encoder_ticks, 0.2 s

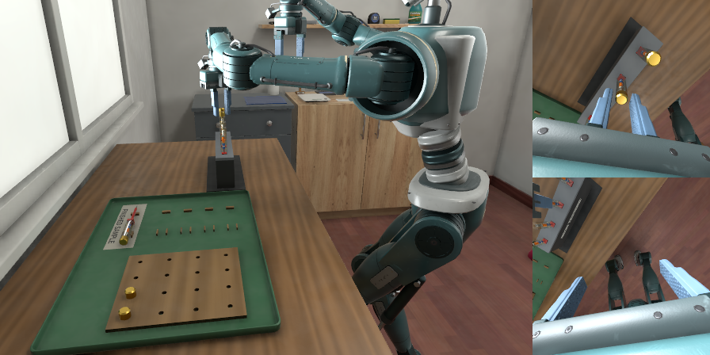R joints 103 10 -68 84 -78 115 -100, 417 -2 331, 0 0 -100, 0 -100 0, 110. L joints 92 25 -82 69 -91 99 -163, 565 148 187, 0 0 -100, -46 -89 0, 27. Torso joints 376. Base. Camera -187 1048 442, 51 -77 -38, -84 -55 0
3224,2163,1273,3009,1160,3354,905,110,3100,2330,1117,2831,1013,3180,193,27,376,0,0,2048

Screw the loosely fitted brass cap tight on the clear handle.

3223,2163,1273,3009,1159,3354,905,110,3099,2330,1118,2832,1012,3179,301,27,376,0,0,2048
